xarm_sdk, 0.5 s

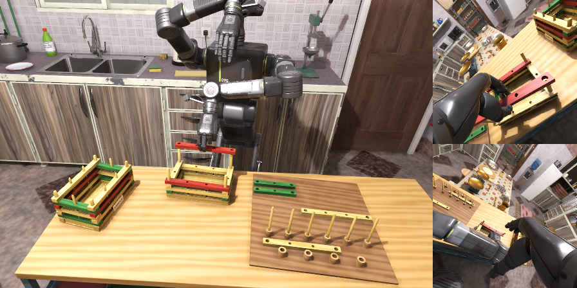R 367 48 502, 0 0 -100, 100 0 0, 96, tips 15 -12 123, 21 106 124, 4 106 125, -13 107 122, -28 104 102. L 502 -22 162, 0 -1 -100, -99 -10 0, 18, tips 15 -29 124, 24 -61 126, 6 -62 125, -10 -43 56, -22 -41 51. Base. Camera 1446 273 806, -82 -21 -54, -26 97 2
right.set_servo_cartesian([367.4, 47.9, 502.4, -179.8, -0.2, 90.1])
right.set_gripper_position(850)
right.move_thumb(15.0, -12.0, 123.1)
right.move_index(21.1, 105.7, 124.2)
right.move_middle(4.0, 106.2, 125.3)
right.move_ring(-12.5, 106.7, 121.6)
right.move_little(-28.1, 104.4, 102.2)
left.set_servo_cartesian([501.5, -22.0, 162.3, 179.8, -0.5, -84.2])
left.set_gripper_position(155)
left.move_thumb(14.6, -29.3, 124.0)
left.move_index(23.7, -61.4, 125.8)
left.move_middle(6.4, -62.2, 125.0)
left.move_ring(-10.2, -43.3, 55.5)
left.move_little(-22.3, -41.5, 50.7)
base.move(0.0, 0.0, 0.0)

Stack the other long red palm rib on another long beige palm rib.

right.set_servo_cartesian([367.4, 47.9, 502.4, -179.8, -0.1, 90.1])
right.move_thumb(14.9, -11.9, 123.1)
left.set_servo_cartesian([501.5, -23.5, 156.9, 180.9, -0.3, -83.7])
left.set_gripper_position(23)
left.move_thumb(15.9, -41.1, 120.8)
left.move_index(22.7, -55.0, 123.9)
left.move_middle(5.7, -57.9, 123.5)
left.move_ring(-10.3, -43.6, 55.4)
left.move_little(-22.0, -41.5, 50.7)
